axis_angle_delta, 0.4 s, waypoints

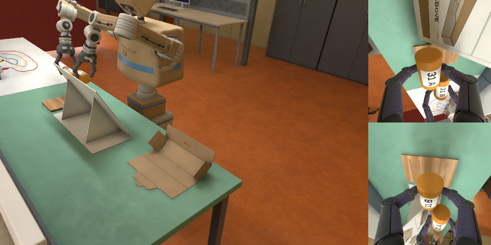R 428 -121 153, 19 27 -94, -98 0 -20, 42, tips 0 -29 145, 0 29 146. L 393 -3 157, 18 -28 -94, 98 0 19, 41, tips 0 29 145, 0 -29 146. Base. Camera 949 1337 695, -60 -63 -49, -74 67 6

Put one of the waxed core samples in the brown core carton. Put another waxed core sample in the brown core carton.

right position: -3.8 -0.4 1.9; rotation: 0.05 0.99 -0.09 1.3; gripper: 2.8; thumb: 0.0 2.7 -1.0; index: 0.0 -3.9 -1.6
left position: -0.3 5.2 2.0; rotation: 0.14 0.98 -0.10 1.0; gripper: 2.6; thumb: 0.0 -2.7 -1.0; index: 0.0 3.9 -1.6
base: 0.0 -0.1 0.0
